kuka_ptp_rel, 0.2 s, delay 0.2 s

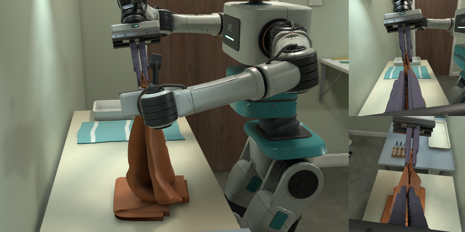R joints 91 -9 -70 64 -81 70 -16, 443 261 1083, -7 67 -74, 100 0 -10, 5. L joints 86 75 -97 65 -6 98 -95, 442 354 1073, 2 -99 -14, -99 -4 10, 5. Torso joints 344. Base. Camera 512 1385 1344, -13 -94 -30, -99 13 0

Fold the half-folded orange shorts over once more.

R: PTP_REL {A1 -1.29, A2 -0.26, A3 0.07, A4 -2.72, A5 0.35, A6 -0.13, A7 -3.16}
R: GRIP(2.1)
L: PTP_REL {A1 0.44, A2 -2.62, A3 -1.08, A4 -2.75, A5 -1.02, A6 -0.05, A7 0.10}
L: GRIP(0.0)
